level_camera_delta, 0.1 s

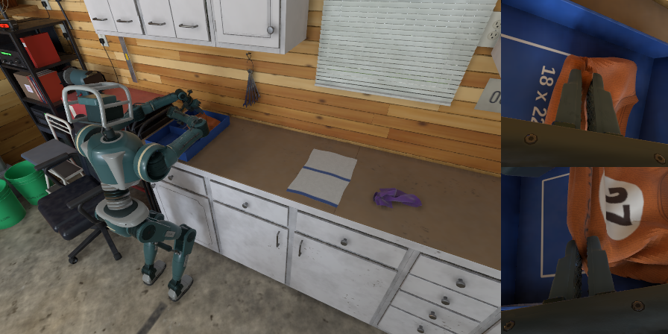R -457 884 1609, 21 68 70, 92 11 -38, 8. L -391 880 1727, 45 82 36, 85 -28 -44, 7. Base. Camera 984, -3 63 78, 100 5 0

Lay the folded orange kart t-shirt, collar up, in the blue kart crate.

R489511508499499501498 L490511508500498503497 B500500500
